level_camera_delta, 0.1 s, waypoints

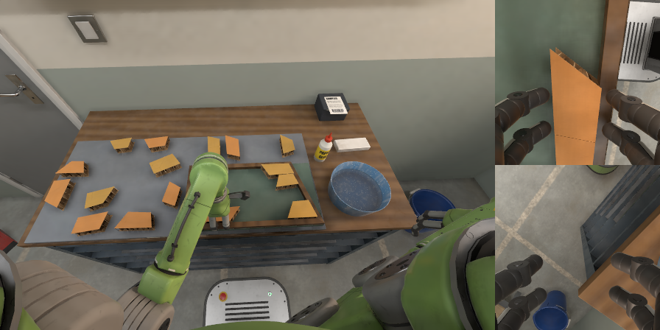R 517 595 150, 0 100 0, -69 0 72, 64, tips 18 -40 147, 18 40 147, -18 40 147, -18 -40 146. L -84 644 241, 0 100 0, 8 0 -100, 53, tips 18 34 147, 18 -35 147, -18 -34 147, -18 34 146. Base. Head -3 56. Camera 704, 0 83 56, 100 0 0

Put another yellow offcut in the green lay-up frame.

R500500500500499500499t500500500i500500500m500500500r500500499 L501478500500500500501t500499500i500500500m500500500r500500500 B500500500 E504498
